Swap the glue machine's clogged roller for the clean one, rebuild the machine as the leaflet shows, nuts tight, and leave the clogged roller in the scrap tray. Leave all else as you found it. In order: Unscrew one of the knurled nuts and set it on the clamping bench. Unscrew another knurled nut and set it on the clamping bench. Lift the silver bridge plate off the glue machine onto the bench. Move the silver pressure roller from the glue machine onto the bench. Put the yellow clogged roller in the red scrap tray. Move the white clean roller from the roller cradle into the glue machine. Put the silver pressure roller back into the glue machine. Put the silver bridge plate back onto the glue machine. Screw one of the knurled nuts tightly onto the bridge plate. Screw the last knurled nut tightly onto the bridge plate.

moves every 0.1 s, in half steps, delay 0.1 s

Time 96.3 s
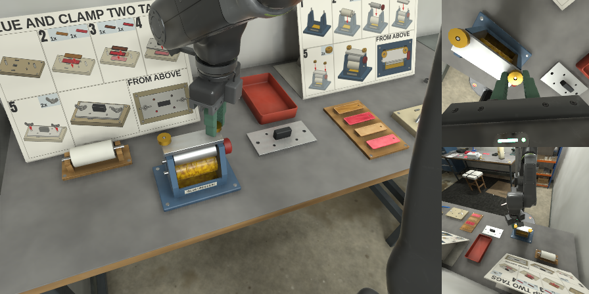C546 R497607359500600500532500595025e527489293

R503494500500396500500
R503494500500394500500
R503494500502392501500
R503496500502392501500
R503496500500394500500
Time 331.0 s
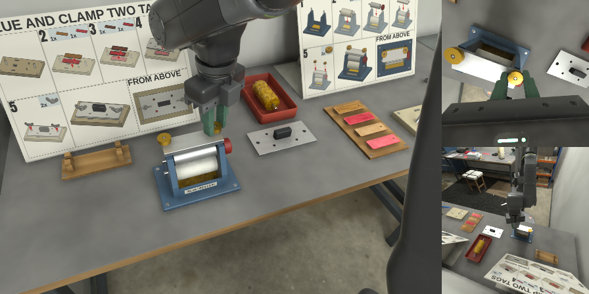C546 R497607360500600500568500573026e526489294

hold
hold
hold
R501502498500498500500
R501502498500486500500
R504500498500472500500
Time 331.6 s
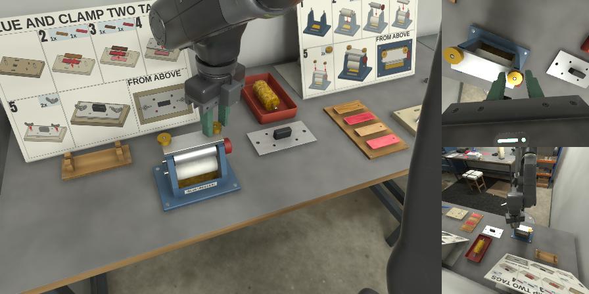C546 R497607360500600500567500575035e526489294

R506500500502456501500
R503500500500440503500
R503500500500418500500
R503500500500402500500
R503500500500396500500
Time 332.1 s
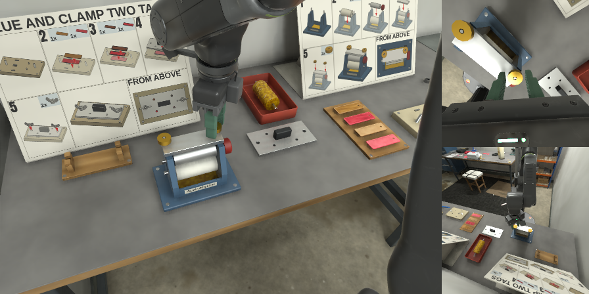C546 R497607360500600500515500599035e526489293

R503500500500396500500
R503500500500394500500
R503500500500394500500
R503500500500394500500
R503502500500394500500
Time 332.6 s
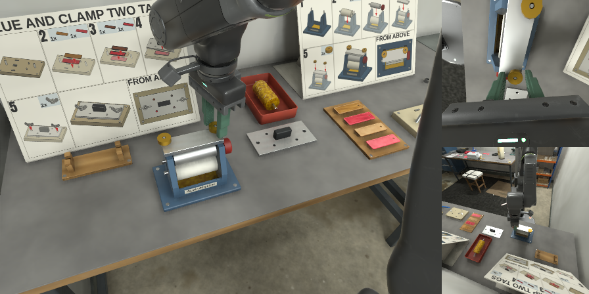C546 R497607360500600500426500567035e526489293

R503502500500394500500
R503500500500394500500
R503500500500394500500
R503500500500394500500
R503500500500394500500
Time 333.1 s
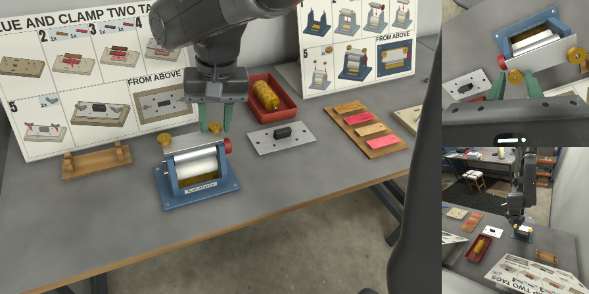C546 R497607360500600500403500475035e526489294

R504500501500396500500
R504500501500396500500
R503502500500394500500
R503502500502394501500
R503500500502394501500
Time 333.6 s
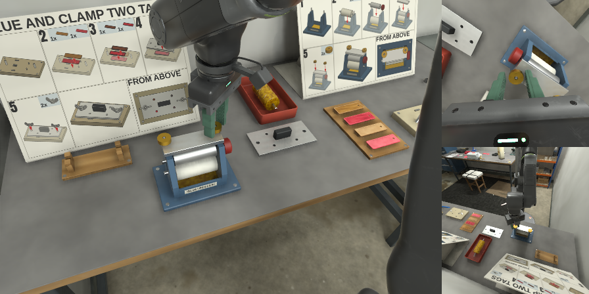C546 R497607360500600500468500405035e526489294

R504498498500394500500
R503500500500394500500
R503502500500394500500
R503500500500394500500
R503500500500394500500
